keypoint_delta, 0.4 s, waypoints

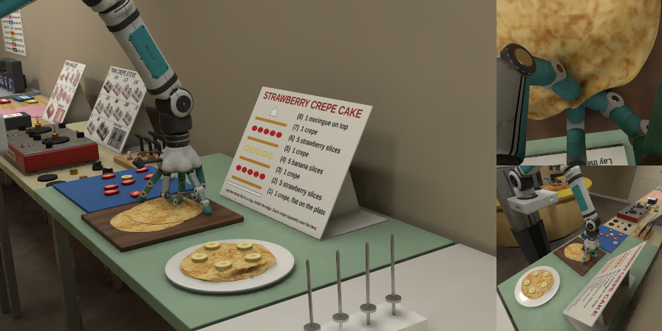R -191 529 1631, 0 100 0, 57 0 82, 3, tips 0 -13 127, 106 -34 135, 7 3 129, -7 3 129, -106 -34 135. Base. Camera 544, -2 26 97, 100 6 0

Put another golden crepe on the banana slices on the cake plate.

R496462494503500504498500497t500508497i493502505m490493493r510492492l508502507
